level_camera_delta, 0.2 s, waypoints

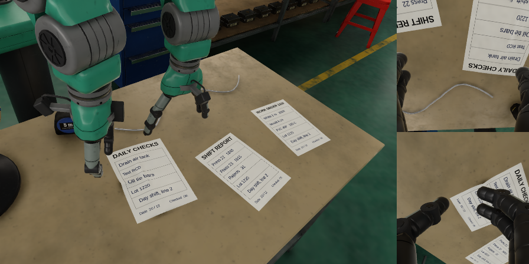R -116 440 351, 0 100 0, -7 0 100, 33, tips 0 -26 146, 12 25 147, -12 25 147. L 19 480 520, 0 100 0, -82 0 -57, 126, tips 0 75 145, 12 -74 147, -12 -74 147. Camera 602, 10 70 71, 99 -14 0

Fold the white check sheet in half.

R488496488500489500499t500500500i500500499m500500500 L486512478500503500500
